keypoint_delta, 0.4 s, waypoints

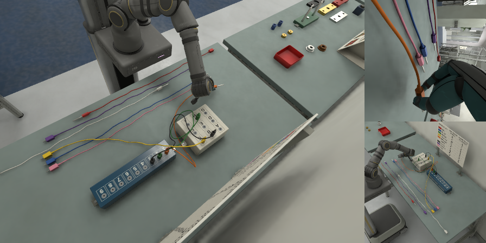R 219 712 594, 67 72 17, -24 0 97, 3, tips 12 28 104, 13 50 105, 6 38 52. Base. Camera 747, 8 87 48, 100 -10 0

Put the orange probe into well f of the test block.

R496486501498499505500499496t500506498i501494498m500500501 B500500500
